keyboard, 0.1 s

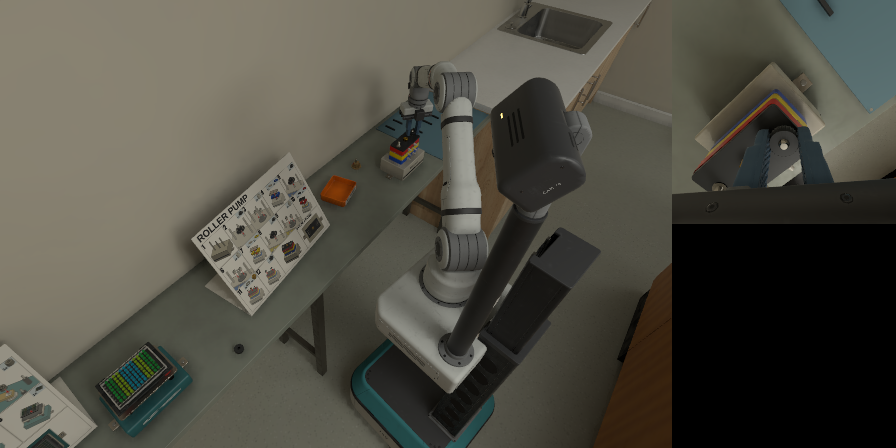R 291 929 1278, 0 100 0, 97 0 23, 25. Base. Camera 1947, 0 75 66, 100 0 0

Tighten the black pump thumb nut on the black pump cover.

> x13
